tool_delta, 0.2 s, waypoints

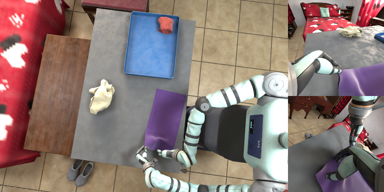R 123 1201 -200, -2 100 -1, -99 -2 14, 44, tips 12 11 105, 18 68 106, 3 67 106. L -1 1154 -165, 27 73 63, 96 -24 -13, 0, tips 13 -36 105, 17 -43 106, 3 -41 107. Base. Camera 2034, 0 99 12, 100 0 0

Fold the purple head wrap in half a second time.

R499498510500498513499t500500500i500500500m500500500 L500500500500501500500t500486496i500510496m500506496 B500500500
